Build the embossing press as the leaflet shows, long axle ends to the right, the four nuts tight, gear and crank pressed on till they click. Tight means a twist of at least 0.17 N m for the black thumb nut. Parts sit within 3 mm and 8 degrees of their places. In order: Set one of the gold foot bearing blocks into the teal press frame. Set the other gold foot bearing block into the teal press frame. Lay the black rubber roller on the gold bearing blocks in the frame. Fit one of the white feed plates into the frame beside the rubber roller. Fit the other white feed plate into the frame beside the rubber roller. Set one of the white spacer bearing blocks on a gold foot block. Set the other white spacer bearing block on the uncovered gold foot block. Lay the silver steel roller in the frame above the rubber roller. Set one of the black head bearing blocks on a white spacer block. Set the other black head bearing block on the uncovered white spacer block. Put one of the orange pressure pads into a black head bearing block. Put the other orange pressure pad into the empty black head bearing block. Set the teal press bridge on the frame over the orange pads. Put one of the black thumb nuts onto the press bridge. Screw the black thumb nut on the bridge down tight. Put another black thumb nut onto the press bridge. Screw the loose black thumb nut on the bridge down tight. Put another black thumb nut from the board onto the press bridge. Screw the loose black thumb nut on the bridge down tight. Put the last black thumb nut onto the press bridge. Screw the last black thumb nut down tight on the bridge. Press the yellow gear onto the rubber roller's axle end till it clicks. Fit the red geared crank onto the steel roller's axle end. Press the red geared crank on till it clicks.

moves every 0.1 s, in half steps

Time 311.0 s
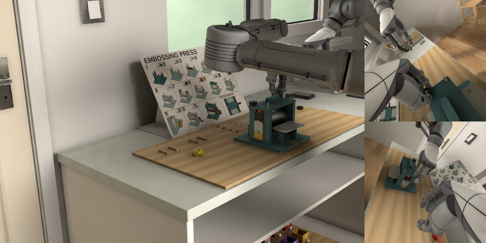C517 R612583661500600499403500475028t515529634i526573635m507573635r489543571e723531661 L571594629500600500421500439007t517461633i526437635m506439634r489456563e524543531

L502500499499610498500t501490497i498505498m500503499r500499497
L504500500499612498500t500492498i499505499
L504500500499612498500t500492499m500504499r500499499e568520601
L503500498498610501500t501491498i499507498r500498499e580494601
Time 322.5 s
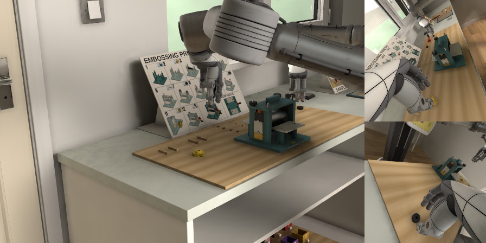C517 R610617702501600500476501403040t514523634i526578635m507578635r489543571e672557668 L516582567502600501474501404029t515472634i525427636m507427635r489456572e525525458

hold
hold
hold
hold
R504512495
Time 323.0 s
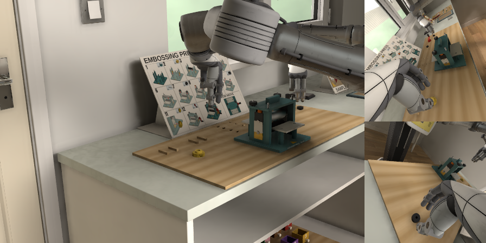C517 R610617702501600500476501403040t514523634i526578635m507578635r489543571e672557668 L516582567501600501474501403029t515472634i525427636m507427635r489456572e526525458

R506528494
R504532495
R501528495501498502500
R501524495
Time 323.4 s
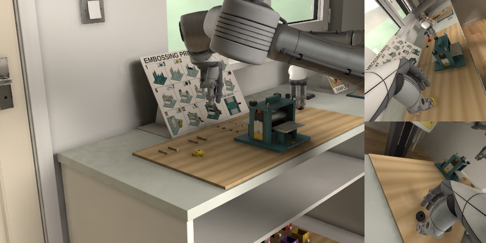C517 R610623701501600500477501403040t514523634i526578635m507578635r489543571e673561668 L516582567501600501474501403029t515472634i525427636m507427635r489456572e526525458

R501518497
R501508497
hold
R503498498
Rt500503500i500499500m500498500
